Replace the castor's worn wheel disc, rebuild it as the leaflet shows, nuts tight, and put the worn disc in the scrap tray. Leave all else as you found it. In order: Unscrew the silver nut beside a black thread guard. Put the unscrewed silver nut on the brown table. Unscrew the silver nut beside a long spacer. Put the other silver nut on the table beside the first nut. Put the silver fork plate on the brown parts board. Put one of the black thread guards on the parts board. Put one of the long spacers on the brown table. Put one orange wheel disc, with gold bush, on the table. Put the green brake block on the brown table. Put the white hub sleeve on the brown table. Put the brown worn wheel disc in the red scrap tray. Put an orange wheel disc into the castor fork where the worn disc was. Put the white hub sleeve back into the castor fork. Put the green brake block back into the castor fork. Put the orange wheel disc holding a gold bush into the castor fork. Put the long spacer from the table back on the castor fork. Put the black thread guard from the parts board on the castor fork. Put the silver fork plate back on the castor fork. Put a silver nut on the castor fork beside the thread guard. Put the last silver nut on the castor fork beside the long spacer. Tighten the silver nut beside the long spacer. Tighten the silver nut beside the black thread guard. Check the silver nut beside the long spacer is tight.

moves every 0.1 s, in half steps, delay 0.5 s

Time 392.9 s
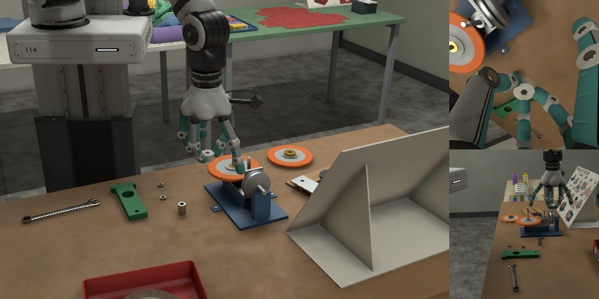C526 R495624500500600500412500453021t500482646i589471645m511515646r489515646l411471645e441491553

R524506562500486498500
R517514549502490498500
R510522532502494500500
R504524517
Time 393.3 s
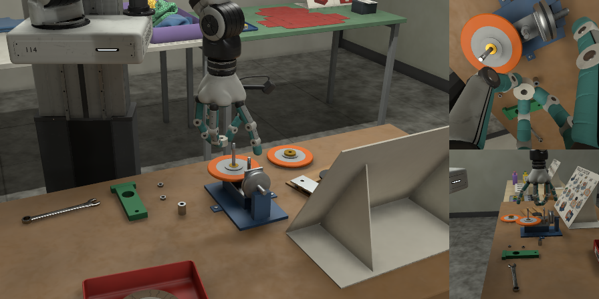C526 R502625517500600500420500440021t500482646i589471645m511515646r489515646l411471645e444489561

R501518508
R498510502t500511494m492492494r507492495
hold
hold
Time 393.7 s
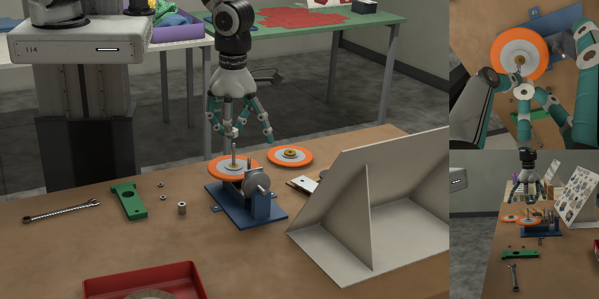C526 R507627529500600500426500433021t500482646i589471645m511515646r489515646l411471645e447490564

hold
hold
R498498498
hold
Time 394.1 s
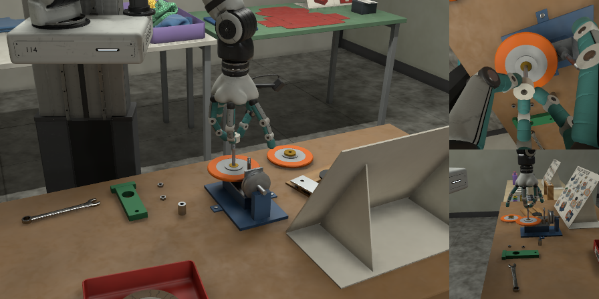C526 R507631530500600500426500432021t500482646i589471645m511515646r489515646l411471645e449491564

R496500497
R498502500
R498502502
R497502504
R498502502
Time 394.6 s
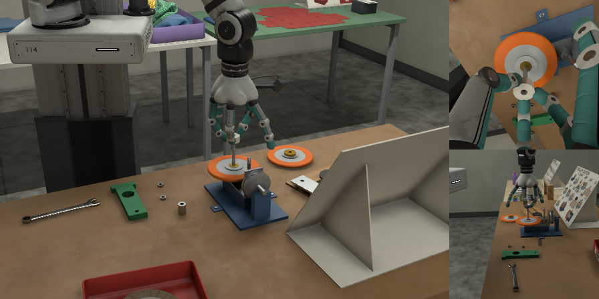C526 R507631530500600500426500432021t500482646i589471645m511515646r489515646l411471645e449491563

R498502502
R498504502
R498506502
R498508502
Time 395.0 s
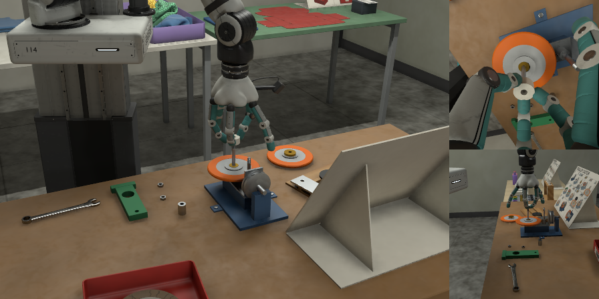C526 R507632529500600500426500432021t500482646i589471645m511515646r489515646l411471645e449492563

R498508502
R498510502
R498510502
R498510500
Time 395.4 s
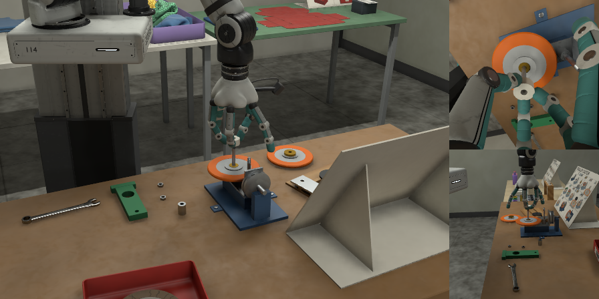C526 R507633530500600500426500432021t500482646i589471645m511515646r489515646l411471645e450492563

R498498502
hold
hold
hold
